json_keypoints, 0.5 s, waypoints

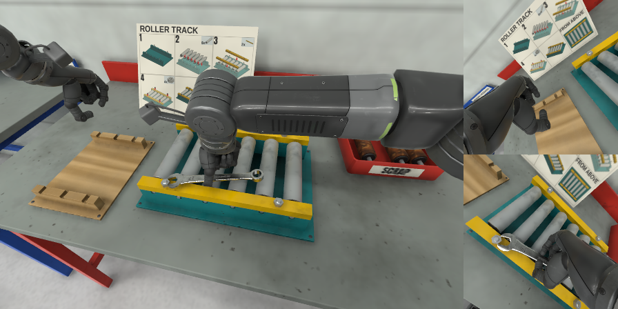R 441 135 79, -32 4 -95, 94 13 -32, 5, tips 19 32 107, 18 59 107, 6 45 63, -10 43 56, -22 41 51. L 520 429 172, 0 0 -100, -100 -1 0, 17, tips 17 -24 107, 17 -70 108, 7 -43 74, -10 -40 66, -21 -39 59. Base. Camera 162 21 456, 69 16 -71, 20 -98 -3
{"right": {"points": [480.2, 130.5, 192.5, 429.8, 133.2, 82.9, 452.9, 136.4, 75.1], "thumb": [19.2, 32.4, 106.9], "index": [18.2, 59.2, 107.4], "middle": [6.4, 44.8, 62.8], "ring": [-10.1, 43.2, 56.1], "little": [-21.9, 41.3, 51.2]}, "left": {"points": [520.2, 428.8, 292.0, 501.6, 428.6, 172.0, 539.0, 428.9, 172.0], "thumb": [17.2, -24.1, 106.5], "index": [17.0, -69.7, 107.7], "middle": [6.6, -43.2, 74.5], "ring": [-9.9, -40.4, 65.7], "little": [-21.4, -39.0, 59.3]}, "base": [0.0, 0.0, 0.000]}

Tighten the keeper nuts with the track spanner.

{"right": {"points": [484.9, 130.8, 190.0, 430.2, 133.4, 82.8, 448.6, 135.5, 75.3], "thumb": [19.8, 38.6, 103.8], "index": [19.5, 54.8, 106.3], "middle": [6.4, 44.8, 62.7], "ring": [-10.3, 43.4, 56.0], "little": [-21.6, 41.3, 51.1]}, "left": {"points": [520.4, 428.2, 292.1, 501.6, 428.0, 172.0, 539.5, 428.3, 172.1], "thumb": [17.8, -24.5, 106.6], "index": [17.0, -69.8, 107.9], "middle": [6.6, -43.2, 74.6], "ring": [-10.2, -40.6, 65.2], "little": [-21.4, -39.0, 59.4]}, "base": [-0.1, 0.0, 0.000]}
